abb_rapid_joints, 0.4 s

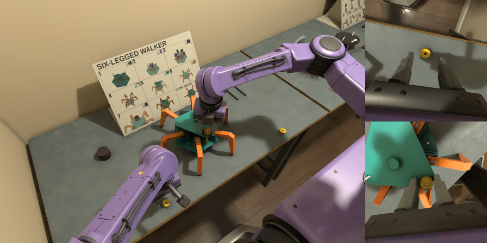R joints 100 13 85 92 -47 -105 -23, 454 37 137, 0 0 -100, -71 -70 0, 32. L joints 131 73 39 135 -65 -88 82, 364 267 56, 0 1 -100, 0 100 1, 50. Torso joints 693. Base. Camera 100 361 745, 54 -34 -77, -55 -83 -2
T_ROB_R: MoveAbsJ [100.4,13.1,84.9,91.5,-46.7,-105.4,-23.4], vmax, fine, tool0;
T_ROB_R: g_MoveTo 32.1;
T_ROB_L: MoveAbsJ [130.7,72.8,38.6,134.6,-64.5,-88.1,82.5], vmax, fine, tool0;
T_ROB_L: g_MoveTo 49.6;
Set_torso [693.3];
Set_base [0.0,0.0,0.0];

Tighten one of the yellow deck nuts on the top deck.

T_ROB_R: MoveAbsJ [91.8,13.0,94.8,91.2,-48.9,-117.2,-77.2], vmax, fine, tool0;
T_ROB_L: MoveAbsJ [131.6,73.0,38.8,134.7,-63.3,-89.2,82.6], vmax, fine, tool0;
Set_torso [687.4];
Set_base [-0.1,0.0,0.0];
